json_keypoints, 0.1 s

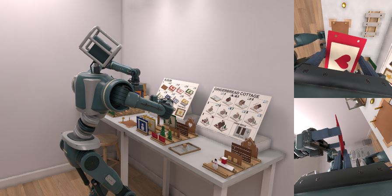R 426 85 191, -62 78 0, 0 0 -100, 5. L 416 149 194, 0 -1 -100, 97 -25 1, 99. Base. Camera -619 -1310 574, 61 77 -20, 79 -61 3
{"right": {"points": [501.2, -8.8, 191.0, 426.3, 84.9, 203.2, 426.4, 84.9, 178.2]}, "left": {"points": [415.8, 149.8, 313.8, 473.9, 133.9, 194.1, 358.8, 164.2, 193.4]}, "base": [0.0, 0.0, 0.000]}

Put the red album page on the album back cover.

{"right": {"points": [501.3, -9.2, 191.0, 426.7, 84.8, 203.0, 426.7, 84.8, 178.6]}, "left": {"points": [415.6, 149.8, 313.8, 471.4, 134.5, 194.1, 360.8, 163.7, 193.5]}, "base": [-0.1, 0.2, 0.000]}
